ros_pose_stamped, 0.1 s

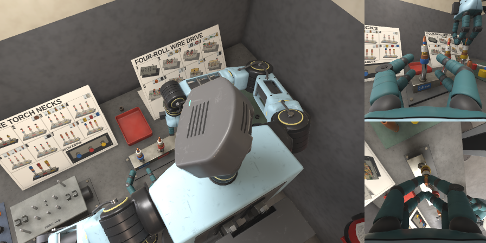R 363 -38 176, 0 0 -100, -94 35 0, 3, tips 19 -8 131, 19 12 131, -19 5 130, -19 -6 130. L 290 151 120, 90 -38 22, -39 -92 0, 42, tips 19 29 131, 19 -30 132, -19 -29 131, -19 29 131. Base. Camera -88 165 1079, 45 -23 -86, -49 -87 -2
right_pose: {position: {x: 0.3629, y: -0.0385, z: 0.1757}, orientation: {x: -0.568, y: 0.823, z: 0.001, w: 0.001}}
right_gripper: {position: 0.0034}
right_thumb: {thumb_x: 0.0185, thumb_y: -0.0079, thumb_z: 0.1309}
right_index: {index_x: 0.0186, index_y: 0.0117, index_z: 0.1313}
right_middle: {middle_x: -0.0186, middle_y: 0.0051, middle_z: 0.1302}
right_ring: {ring_x: -0.0186, ring_y: -0.0055, ring_z: 0.1300}
left_pose: {position: {x: 0.2903, y: 0.1507, z: 0.1196}, orientation: {x: 0.613, y: -0.124, z: 0.765, w: 0.155}}
left_gripper: {position: 0.0422}
left_thumb: {thumb_x: 0.0186, thumb_y: 0.0288, thumb_z: 0.1311}
left_index: {index_x: 0.0186, index_y: -0.0296, index_z: 0.1315}
left_middle: {middle_x: -0.0186, middle_y: -0.0286, middle_z: 0.1314}
left_ring: {ring_x: -0.0186, ring_y: 0.0289, ring_z: 0.1311}
base: {forward: 0.0000, left: 0.0000, turn_left: 0.000}

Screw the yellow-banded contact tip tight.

right_pose: {position: {x: 0.3684, y: -0.0423, z: 0.1763}, orientation: {x: -0.413, y: 0.911, z: 0.000, w: 0.001}}
right_gripper: {position: 0.0000}
right_thumb: {thumb_x: 0.0195, thumb_y: 0.0052, thumb_z: 0.1249}
right_index: {index_x: 0.0166, index_y: -0.0109, index_z: 0.1194}
right_middle: {middle_x: -0.0186, middle_y: -0.0130, middle_z: 0.1199}
right_ring: {ring_x: -0.0186, ring_y: 0.0124, ring_z: 0.1198}
left_pose: {position: {x: 0.2900, y: 0.1507, z: 0.1197}, orientation: {x: 0.613, y: -0.124, z: 0.765, w: 0.155}}
left_gripper: {position: 0.0419}
left_index: {index_x: 0.0186, index_y: -0.0292, index_z: 0.1315}
left_middle: {middle_x: -0.0186, middle_y: -0.0284, middle_z: 0.1311}
left_ring: {ring_x: -0.0186, ring_y: 0.0292, ring_z: 0.1311}
base: {forward: -0.0001, left: 0.0000, turn_left: 0.000}
